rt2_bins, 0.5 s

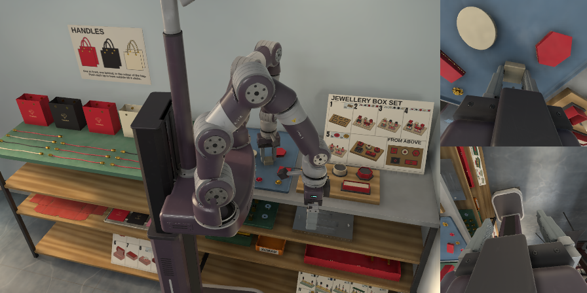R 329 -117 251, 0 0 -100, 0 -100 0, 94. L 175 450 30, 0 0 -100, 98 22 0, 40. Base. Camera 245 -1033 1122, -15 81 -57, 99 15 -6

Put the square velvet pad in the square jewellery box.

0 128 128 128 128 128 128 0 128 128 134 128 128 128 155 128 128 128
